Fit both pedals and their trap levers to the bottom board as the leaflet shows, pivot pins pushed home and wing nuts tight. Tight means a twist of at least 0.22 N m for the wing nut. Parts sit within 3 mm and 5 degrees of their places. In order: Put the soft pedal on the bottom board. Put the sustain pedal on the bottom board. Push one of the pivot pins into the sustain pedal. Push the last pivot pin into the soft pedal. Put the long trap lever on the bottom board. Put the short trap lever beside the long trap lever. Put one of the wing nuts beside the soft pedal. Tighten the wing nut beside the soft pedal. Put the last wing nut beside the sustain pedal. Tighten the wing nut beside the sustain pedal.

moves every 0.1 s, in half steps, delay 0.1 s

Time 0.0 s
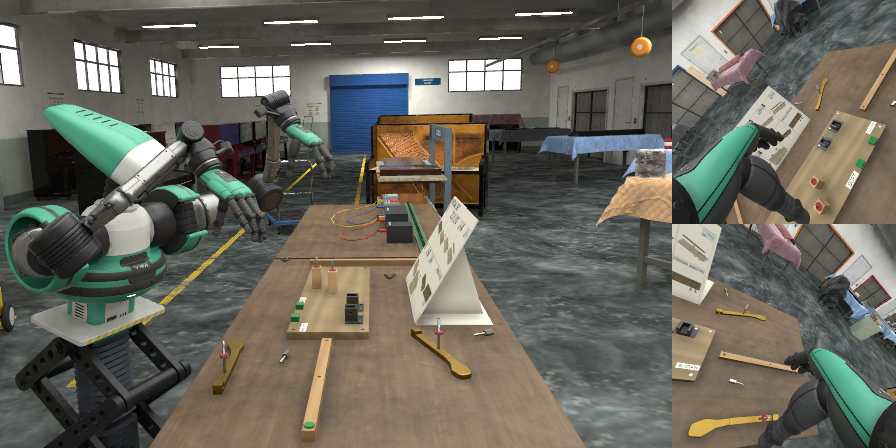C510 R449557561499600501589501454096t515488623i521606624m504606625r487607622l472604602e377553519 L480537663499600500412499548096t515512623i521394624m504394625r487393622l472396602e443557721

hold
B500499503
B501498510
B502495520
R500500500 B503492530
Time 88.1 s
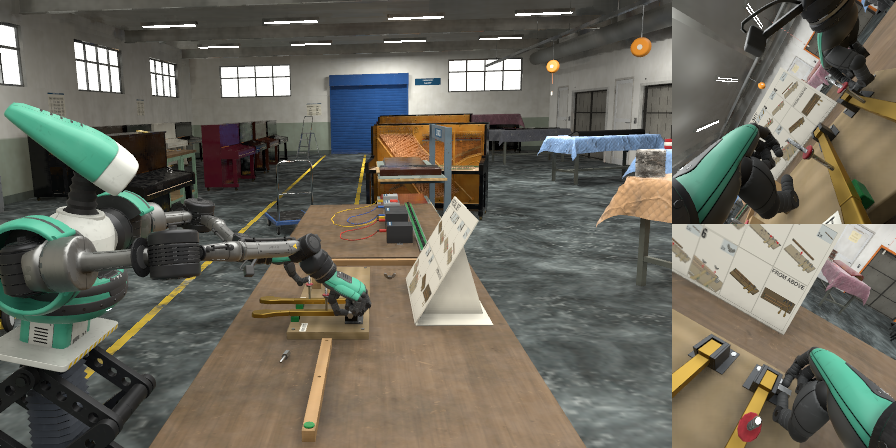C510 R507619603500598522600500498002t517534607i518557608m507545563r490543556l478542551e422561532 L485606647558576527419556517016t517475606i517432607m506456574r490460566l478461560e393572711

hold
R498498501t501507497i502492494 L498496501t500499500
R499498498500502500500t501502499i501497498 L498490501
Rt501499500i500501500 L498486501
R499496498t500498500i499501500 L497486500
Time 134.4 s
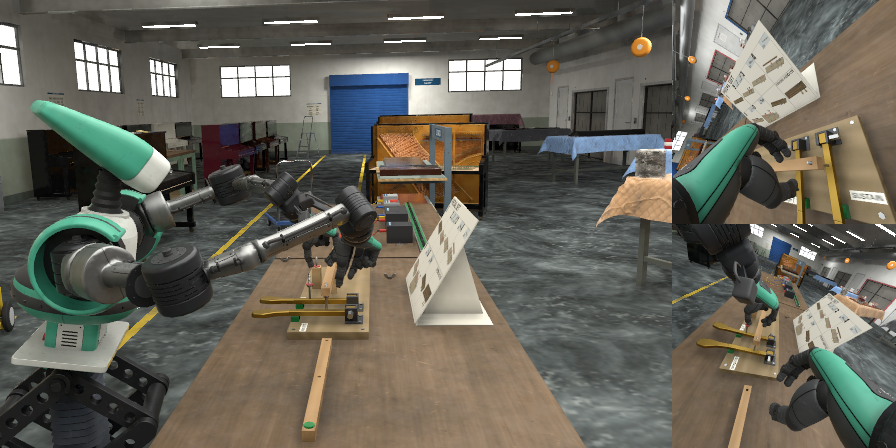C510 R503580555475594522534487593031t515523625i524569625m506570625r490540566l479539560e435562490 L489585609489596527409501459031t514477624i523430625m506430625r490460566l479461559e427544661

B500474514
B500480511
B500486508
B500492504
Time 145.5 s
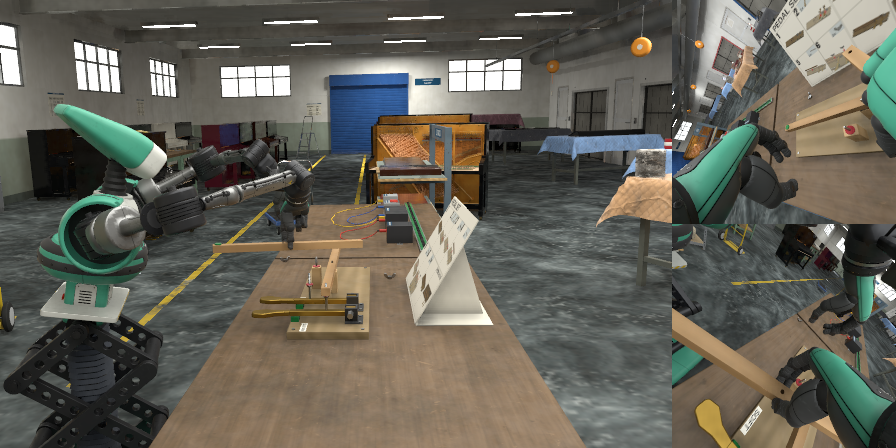C510 R467583654499600499478500598016t515531624i524562625m508562625r490543556l478542551e414547576 L463570696487596527411501455031t514477624i523430625m506430625r490460566l479461559e396535741

hold
hold
R502500503500508500500 L502500503499502498500t501504500i500496500m500496500
R505500511500516500500 L506500508496504498500t501509500i500490500m500490500
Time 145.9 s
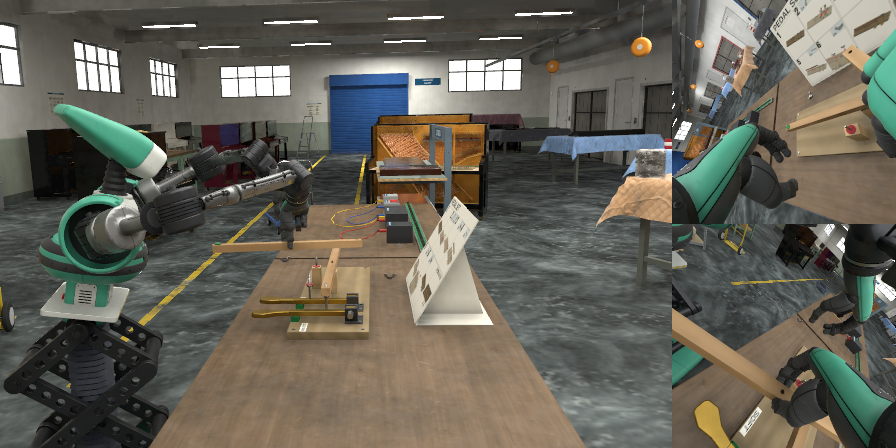C510 R466583654499600499478500598016t515531624i524562625m508562625r490543556l478542551e414547576 L463570697487596526411501455031t514477624i523430625m506430625r490460566l479461559e396535741

R507500517500526500500 L506500513493506497500t500509500
R509500520502534499500 L510498515491506497500
R512500521500544497500 L511498516489508495500
R513500522500548497500e488480494 L513498518489510495500t500501500
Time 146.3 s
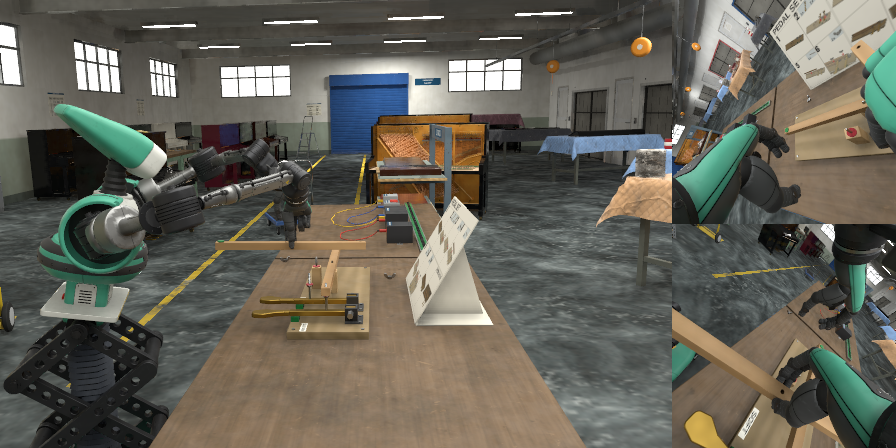C510 R468584657499600500495500600016t515531624i524562625m508562625r490543556l478542551e414547575 L464570699490597523409500458049t515485624i523421625m506421625r490460566l479461559e395536744

R516500526502550499500e491474501 L514498520488512494500
R518498529502552499500 L516496523487512495500
R516498530500552497500 L518494526484514494500
R515498529500552497500 L521494527482514495500
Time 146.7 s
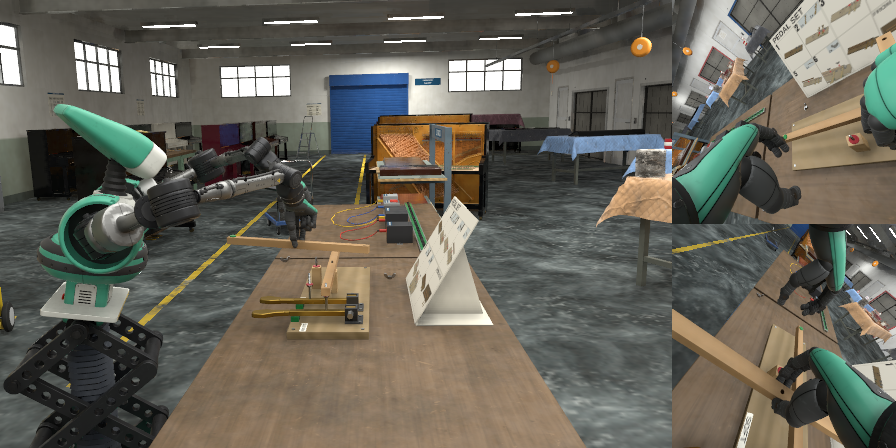C510 R472584663500600500531500595016t515531624i524562625m508562625r490543556l478542551e412542575 L468570703495599515406501466051t515486624i523420625m506420625r490460566l479461559e393538752

R515498529499552498500 L525494532481516494500
R516498530499552498500e497454534 L526492533479516495500
R517498532499552498500t504532487i498486495m497481490e497452541 L527492535479516495500
R517498532500552497500e498452550 L525494536479516495500
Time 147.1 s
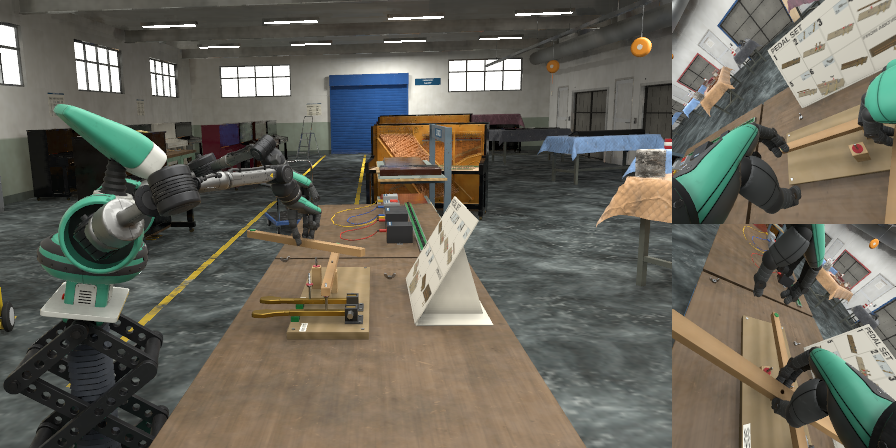C510 R476584669501600500564500577016t515531624i524562625m508562625r490543556l478542551e411535580 L473569708500600502403500476051t515486624i523420625m506420625r490460566l479461559e390542760

R518500529500554497500e502464552 L527496535481518497500
R518500529499554498500e512480555 L527496535479518498500
R518504529499552498500m500483491e512484560 L526498531479516498500
R518506529499552498500e510480566 L523498530482514498500
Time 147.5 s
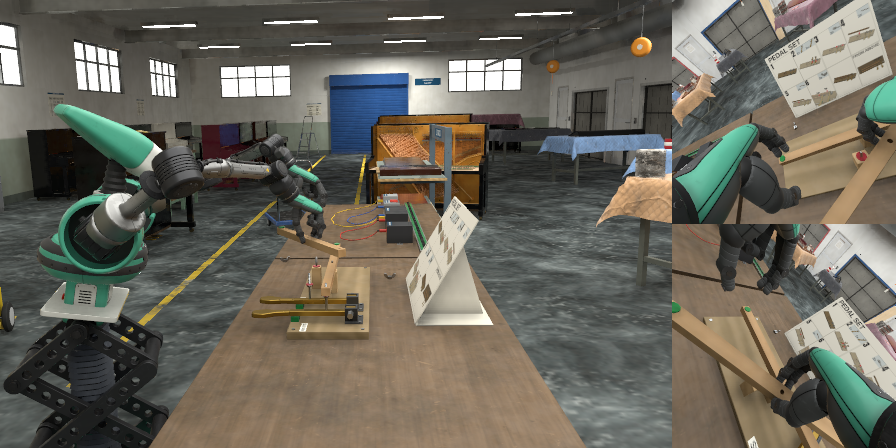C510 R480584675501600499588499548016t516530625i524562625m505561624r490543556l478542551e412528591 L479568715501599487401500489051t515486624i523420625m506420625r490460566l479461559e388547766

R516510526499550498500e506480569 L520502525484512499500
R512514524500546500500e505486567 L519502523484512499500
R507520517500538500500 L515508519486510500500
R506520513499532498500 L513510518487510499500
